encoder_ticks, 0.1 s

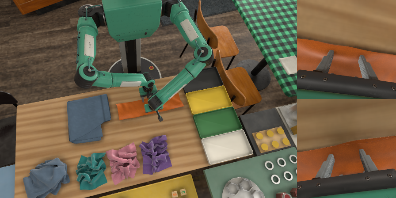R joints 93 12 -120 106 -107 62 -79, 497 7 30, 18 0 -98, 0 100 0, 60. L joints 90 12 -116 81 -76 68 63, 579 14 29, -17 0 -98, 0 -100 1, 60. Torso joints 646. Base. Camera 1034 -170 1293, -39 13 -91, 25 97 3
3111,2183,680,3259,829,2757,1147,60,3073,2184,724,2966,1189,2819,2770,60,646,0,0,2048

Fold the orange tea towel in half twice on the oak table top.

3108,2182,679,3259,825,2755,1149,60,3071,2183,723,2963,1189,2819,2769,60,646,0,0,2048
